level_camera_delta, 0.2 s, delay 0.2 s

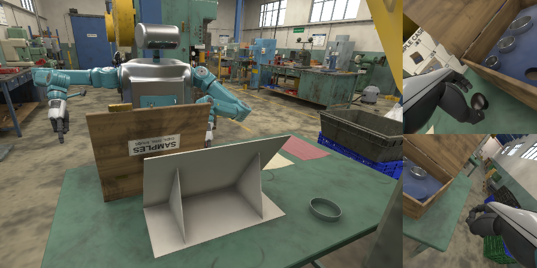R -534 344 787, 0 100 0, 21 0 -98, 0, tips 33 78 95, 29 110 121, 6 40 64. L 24 443 838, 1 100 0, -15 0 99, 59, tips 15 -11 125, 21 -85 126, 4 -85 126. Base. Camera 502, 1 38 92, 100 -2 0

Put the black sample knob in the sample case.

R500500500t500500500i500500500m500500500 L500521500500500500505t500503500i500498499m500498500 B500500500
